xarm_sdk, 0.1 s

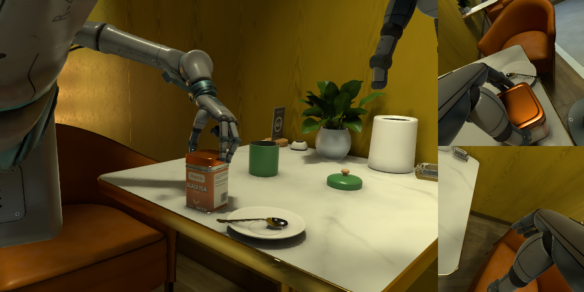R 514 -249 1047, 0 0 -100, 99 -15 0, 93, tips 15 -10 122, 21 103 119, 4 105 123, -13 105 119, -28 102 98. L 446 180 871, -26 -15 -96, -45 89 -2, 75, tips 15 0 123, 24 -90 122, 6 -91 123, -8 -29 64, -17 -31 56. Camera 107 -544 1058, 44 88 -21, 90 -44 2
right.set_servo_cartesian([513.7, -249.3, 1047.2, 179.9, 0.0, 81.3])
right.set_gripper_position(850)
right.move_thumb(14.9, -9.7, 122.0)
right.move_index(21.2, 103.4, 119.1)
right.move_middle(4.0, 104.9, 122.9)
right.move_ring(-12.5, 105.4, 119.5)
right.move_little(-28.3, 101.5, 98.4)
left.set_servo_cartesian([446.5, 179.5, 870.7, -179.0, -17.1, -153.5])
left.set_gripper_position(689)
left.move_thumb(14.6, -0.2, 122.6)
left.move_index(24.1, -90.4, 122.5)
left.move_middle(5.9, -90.8, 123.0)
left.move_ring(-7.9, -29.0, 64.2)
left.move_little(-17.0, -31.1, 56.3)

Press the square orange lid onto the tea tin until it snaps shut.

right.set_servo_cartesian([513.7, -249.4, 1047.2, 179.9, 0.0, 81.3])
right.move_thumb(14.8, -9.7, 122.0)
left.set_servo_cartesian([446.5, 179.5, 865.7, -179.0, -17.1, -153.5])
left.set_gripper_position(555)
left.move_thumb(16.9, -37.2, 117.5)
left.move_index(22.2, -66.6, 122.5)
left.move_middle(6.3, -73.3, 121.0)
left.move_ring(-8.2, -28.8, 63.1)
left.move_little(-16.4, -30.5, 57.8)
